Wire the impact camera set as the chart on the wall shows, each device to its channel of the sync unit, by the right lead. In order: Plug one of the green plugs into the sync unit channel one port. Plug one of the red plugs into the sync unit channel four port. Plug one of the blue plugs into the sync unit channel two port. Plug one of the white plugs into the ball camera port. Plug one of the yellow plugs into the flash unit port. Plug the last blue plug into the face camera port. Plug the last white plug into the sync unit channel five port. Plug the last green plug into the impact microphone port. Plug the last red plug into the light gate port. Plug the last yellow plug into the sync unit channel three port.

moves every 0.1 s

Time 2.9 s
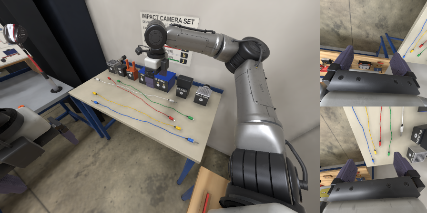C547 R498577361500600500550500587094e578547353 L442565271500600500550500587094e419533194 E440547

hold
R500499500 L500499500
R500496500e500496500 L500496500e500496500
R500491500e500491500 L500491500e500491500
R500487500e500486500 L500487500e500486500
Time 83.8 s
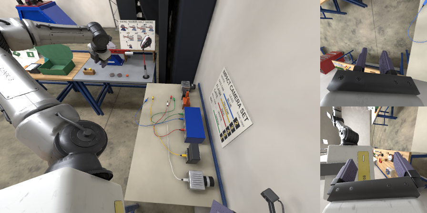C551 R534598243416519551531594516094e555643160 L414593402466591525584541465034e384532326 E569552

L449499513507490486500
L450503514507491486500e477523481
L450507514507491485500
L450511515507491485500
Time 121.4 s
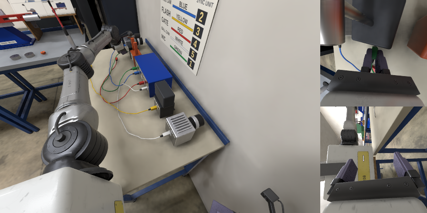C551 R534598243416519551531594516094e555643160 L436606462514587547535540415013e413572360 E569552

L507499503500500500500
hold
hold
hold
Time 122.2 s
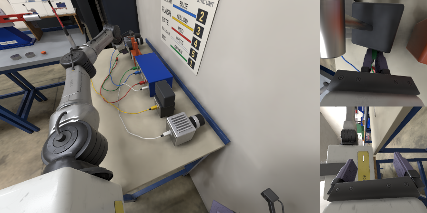C551 R534598243416519551531594516094e555643161 L438606462513587547535540415013e416571361 E569552

L513500505
L512500505
hold
hold
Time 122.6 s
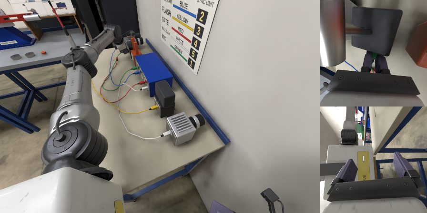C551 R534598243416519551531594516094e555643161 L439606463513587547535540415013e417571361 E569552

hold
L503499501
L498499499
L497499498
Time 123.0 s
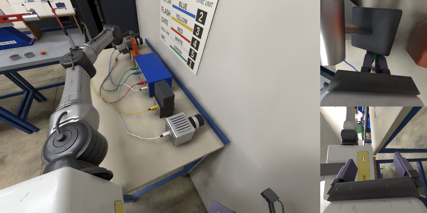C551 R534598243416519551531594516094e555643160 L438606462514587547535540415013e415571361 E569552

hold
hold
L500499499500500500521
L500499499
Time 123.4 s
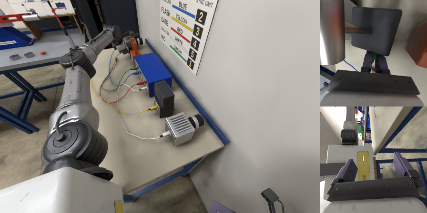C551 R534598243416519551531594516094e555643160 L438606462513587547535541416013e415571361 E569552

L500499500
L500500500
hold
hold
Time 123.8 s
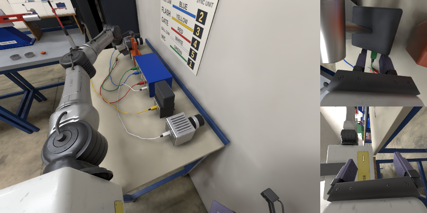C551 R534598243416519551531594516094e555643160 L438606462514587547535541416034e415571361 E569552

hold
hold
L494488494499496499500
L489476487497492499500
Re500500499 L486475486496487498500e489502495
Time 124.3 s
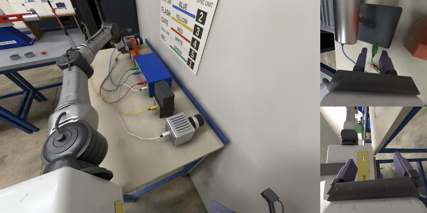C551 R534598243416519551531594516094e555643160 L436601460512588546540539417034e412571359 E569552

L487482489496483497500
L490490493495482497500
L492496496495482497500
L493499498495482496500
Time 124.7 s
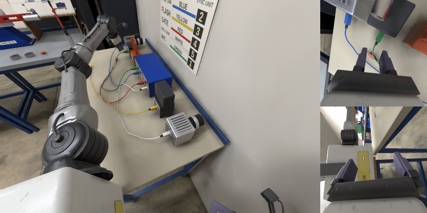C551 R534598243416519551531594516094e555643160 L431596456504590542562531428034e411571359 E569552

L492499497496482496500
L493499497496482497500
L493500497496482497500
L494501498496483496500
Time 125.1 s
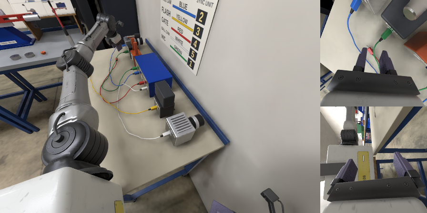C551 R534598243416519551531594516094e555643160 L428596455498593537581523446034e413571360 E569552

L493501498497483495500
L493501497497482495500
L493501497497482495500
L494502497497482495500
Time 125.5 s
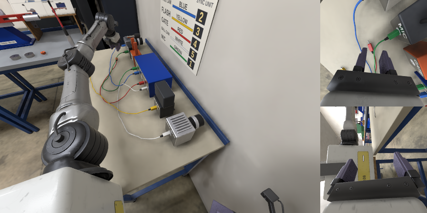C551 R534598243416519551531594516094e555643160 L425596454496595532594514468034e414570360 E569552

L494502497498482495500
L493503497498482495500
L493503498498483495500
L494504498499483495500
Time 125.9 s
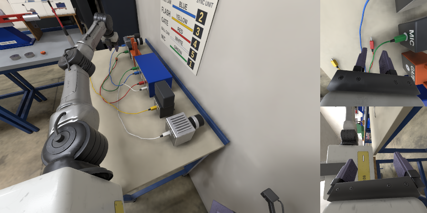C551 R534598243416519551531594516094e555643160 L422597453496596528600506494034e415570360 E569552

L495505498499483495500
L496509498499486496500
L498511499499491497500
L499508499500495498500
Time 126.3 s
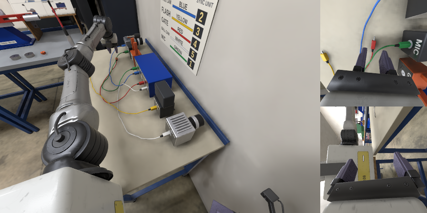C551 R534598243416519551531594516094e555643160 L420601452496597526599500515034e414570360 E569552

hold
hold
hold
hold
L492502500503500501491
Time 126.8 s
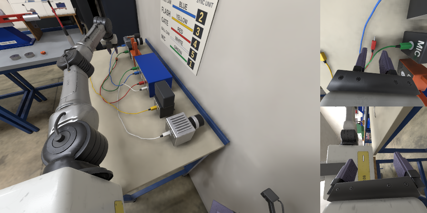C551 R534598243416519551531594516094e555643160 L420602452497597526599499516034e413571360 E569552

L485505499505500502500
Re500500500 L483509498e486507493
L489513498501500501500
L496517500
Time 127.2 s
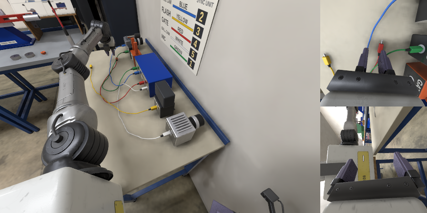C551 R534598243416519551531594516094e555643160 L415605451494595530599501516025e408573357 E569552

L499518500
L501514500
L503510500
L509505502
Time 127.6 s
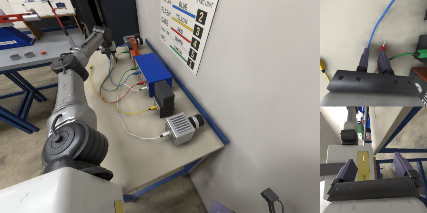C551 R534598243416519551531594516094e555643160 L415612451494595530599501517025e407574357 E569552

L514502503
L514501503
L510501501
L505504500
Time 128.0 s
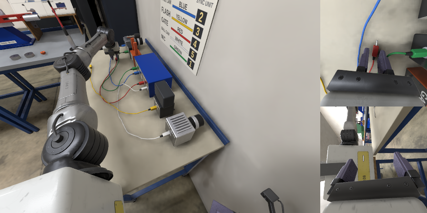C551 R534598243416519551531594516094e555643160 L420613452494595530599501517025e409573358 E569552

L502507500
L501508501
L500507501
hold
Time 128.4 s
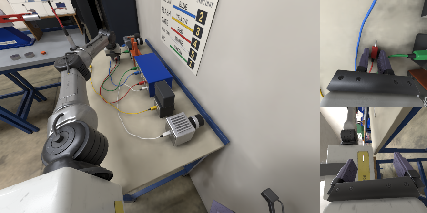C551 R534598243416519551531594516094e555643160 L421616453494595530599501517025e410574358 E569552

L500501500
L500500500500500500475
hold
hold
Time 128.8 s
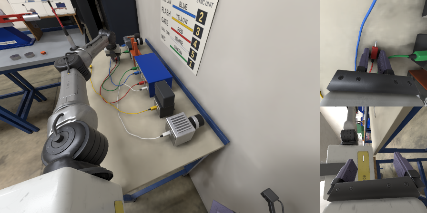C551 R534598243416519551531594516094e555643160 L421616453494595530599501517020e410574358 E569552

hold
hold
hold
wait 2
L499486499500505500500
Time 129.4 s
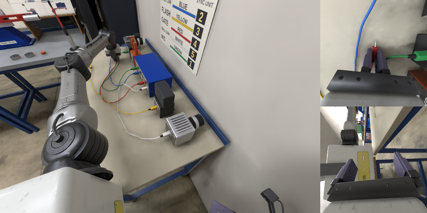C551 R534598243416519551531594516094e555643160 L421616453494595530599501517013e410574358 E569552

L498471499500510500500
L499465499500515500500
L501467497500517500500
L505477494500518500500
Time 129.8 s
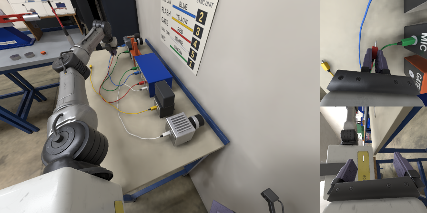C551 R534598243416519551531594516094e555643160 L420603452501595531600501496013e409572357 E569552

L508489491500519500500
L509496490500519500500
L509498489500519500500
L510499489500519500500e493507496
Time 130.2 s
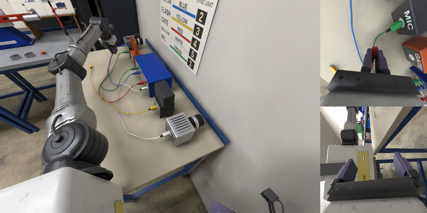C551 R534598243416519551531594516094e555643160 L424599448509595530595501468013e405573355 E569552

L510500490499519500500
L511500490499519500500
L510500490500519500500
L510501490500519499500
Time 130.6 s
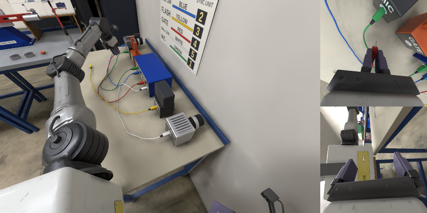C551 R534598243416519551531594516094e555643160 L429599443517595526582501443013e403575354 E569552

L510502490500518499500
L511502490500518500500
L511502491500519500500
L511502491500519500500
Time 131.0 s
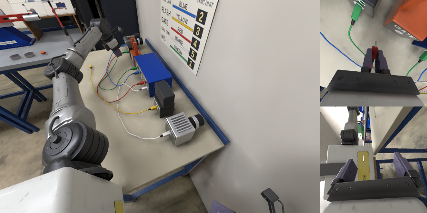C551 R534598243416519551531594516094e555643160 L433600439524595520563501422013e401575353 E569552

L511503491499518500500
L515510491499517500500
L520515493500515500500
L520513497500509500500
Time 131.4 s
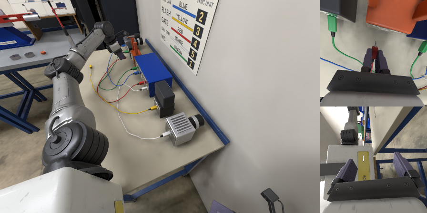C551 R534598243416519551531594516094e555643160 L440604435528595513541501409013e402576353 E569552

L517508500500504500500
L510503502
hold
hold
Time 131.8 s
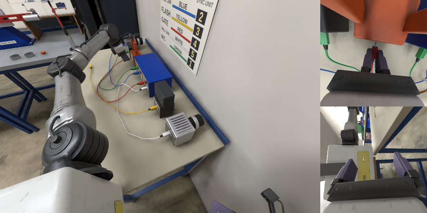C551 R534598243416519551531594516094e555643160 L444606436528595512538501407013e403575354 E569552

hold
L503500500
L506500501500500499500
L507500502
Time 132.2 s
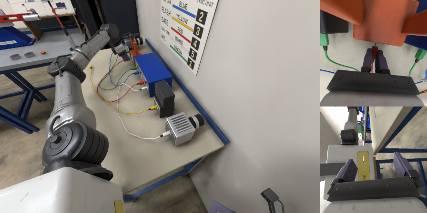C551 R534598243416519551531594516094e555643160 L446606436529595512538500407013e404575355 E569552

L506500503
L507500503
L507500503
hold
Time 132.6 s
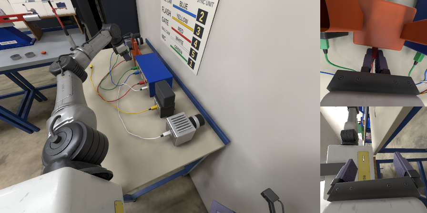C551 R534598243416519551531594516094e555643160 L448606437529595512538500407013e406575356 E569552

L504500502
hold
hold
L506500502
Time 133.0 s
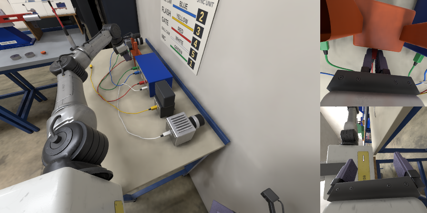C551 R534598243416519551531594516094e555643160 L448606437529595512538500407013e406575356 E569552

L509500504
L512500505
L513500505
L513500505
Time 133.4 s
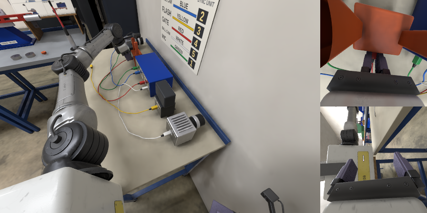C551 R534598243416519551531594516094e555643160 L450606437528595511538500408013e408574357 E569552

hold
hold
hold
L506500502
L503500501
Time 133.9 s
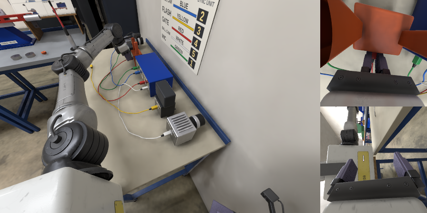C551 R534598243416519551531594516094e555643160 L449606437528595511538500408013e408574357 E569552

L500500500
L499500499
L499500499
hold
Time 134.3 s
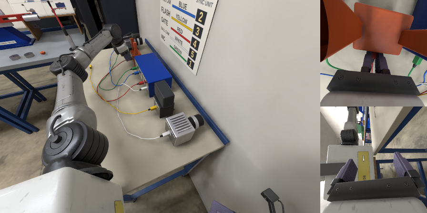C551 R534598243416519551531594516094e555643160 L448606437529595512538500408013e406575356 E569552

hold
L500500499500500500521
hold
L500499500
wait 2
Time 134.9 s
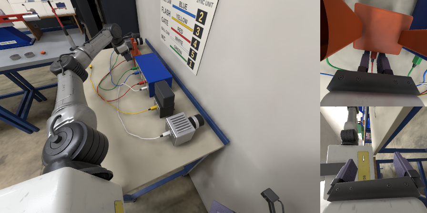C551 R534598243416519551531594516094e555643160 L449606437529595512538500408026e406574356 E569552

hold
hold
hold
L493488497499496500500
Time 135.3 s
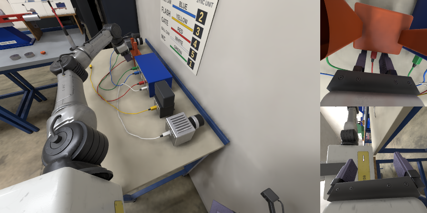C551 R534598243416519551531594516094e555643160 L448606437529595512539500408034e406574356 E569552

L485476495499491501500e493502495
L478474494500486501500e489503494
L474480494500483501500e487504492
L471489495499482501500
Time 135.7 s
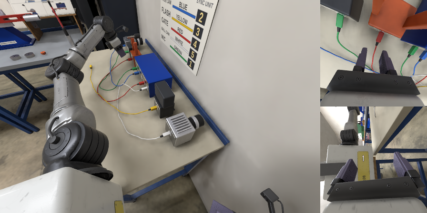C551 R534598243416519551531594516094e555643160 L438596434524595517558500418034e402576353 E569552

L471496497499482500500
L471500498499481501500
L471500497499481501500
L471500497499482501500
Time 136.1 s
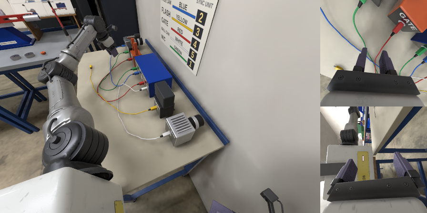C551 R534598243416519551531594516094e555643160 L426596433518596522578500438034e396577349 E569552

L471500497499482501500
L472500497499481501500
L471501497499481500500
L471501496499482500500
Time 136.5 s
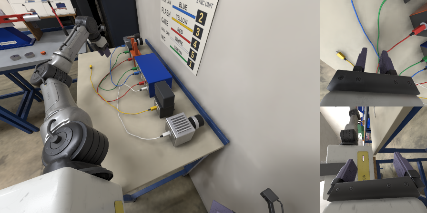C551 R534598243416519551531594516094e555643160 L413596432511596524592499462034e391577345 E569552

L470502496498482501500
L471502497498481501500e495503495
L471502497499481500500
L472503496499481500500
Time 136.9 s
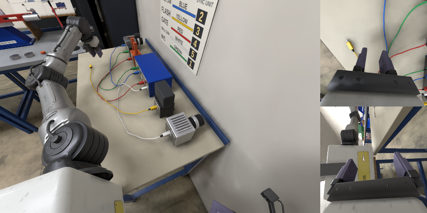C551 R534598243416519551531594516094e555643160 L400596430503597524599499489034e388577343 E569552

L471503496499482500500
L471503496499482500500
L471504496499481501500
L473505497498482501500
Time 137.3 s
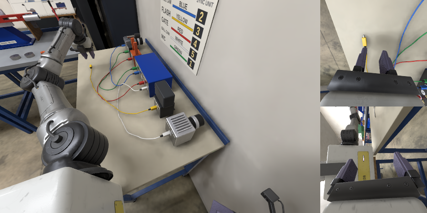C551 R534598243416519551531594516094e555643160 L388598429496597522598500517034e386577340 E569552

L476506497498483500500
L485508498499486500500
L493511499500490500500
L498508499500495500500
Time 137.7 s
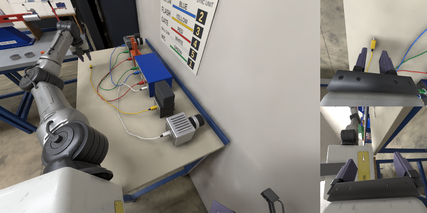C551 R534598243416519551531594516094e555643160 L382602428493598520594500535034e385577340 E569552

hold
hold
hold
L500511501
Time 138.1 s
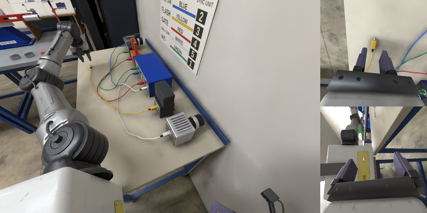C551 R534598243416519551531594516094e555643160 L382602428492598520593500536034e385578339 E569552

L500523501500499500500
L500526500
L500523499
L500519500
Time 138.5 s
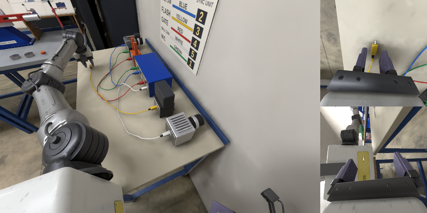C551 R534598243416519551531594516094e555643160 L382613428492598520593500537034e384581338 E569552

L500515501
L500509500
hold
hold
L500500500500500500466
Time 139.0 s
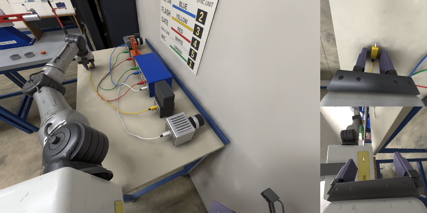C551 R534598243416519551531594516094e555643160 L382616428492598520593500536034e384583338 E569552

hold
hold
hold
hold
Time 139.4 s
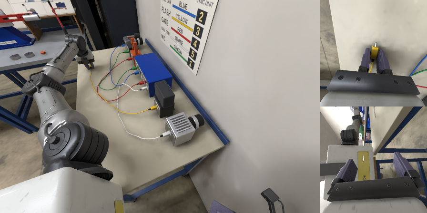C551 R534598243416519551531594516094e555643160 L382616428492598520593500536015e384583338 E569552

hold
hold
hold
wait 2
L508489504500505500500
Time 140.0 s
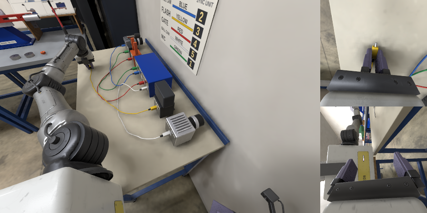C551 R534598243416519551531594516094e555643160 L382616428492598520593500536013e384583338 E569552

L518477508500511500500
L526470509500515500500
L530469507500518500500
L533475498500520500500
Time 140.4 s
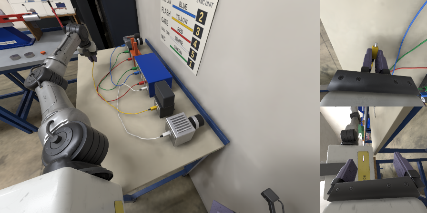C551 R534598243416519551531594516094e555643160 L394603431497598521599500512013e387579342 E569552

L534484488500520500500e497503496
L534492479500519500500e492508491
L534497474500519500500e490509489
L535499472499519500500
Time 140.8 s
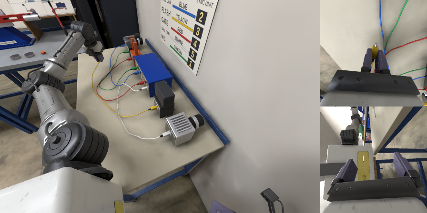C551 R534598243416519551531594516094e555643160 L409600422503598522599501483013e385581339 E569552

L536499472499520499500
L536500472499520499500
L536501472499520499500
L536501473500519499500
